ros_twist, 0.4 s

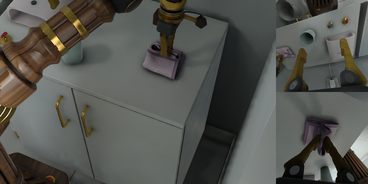R 514 -425 58, -14 0 -99, -99 1 14, 6. L 423 -79 210, 0 0 -100, 0 100 0, 100. Camera -227 -678 962, 52 24 -82, 41 -91 -2

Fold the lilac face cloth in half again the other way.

right_twist: {linear: {x: 0.007, y: -0.002, z: -0.031}, angular: {x: 0.00, y: -0.01, z: -0.01}}
right_gripper: {position: 0.008}
left_twist: {linear: {x: 0.000, y: 0.000, z: 0.000}, angular: {x: 0.00, y: 0.00, z: 0.00}}
left_gripper: {position: 0.100}
